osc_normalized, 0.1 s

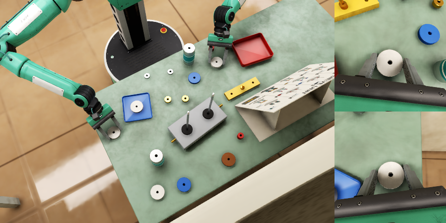R 600 -415 18, 66 12 -74, 18 -98 0, 57. L 544 166 25, 52 -43 -74, -64 -77 0, 57. Base. Camera 1042 -342 1155, -33 15 -93, 51 86 -5

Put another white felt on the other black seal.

[0.002, 0.002, 0.000, 0.000, 0.000, 0.000, 0.15, -0.005, 0.002, 0.076, 0.000, 0.000, 0.000, 0.15, 0.000, 0.000, 0.000]
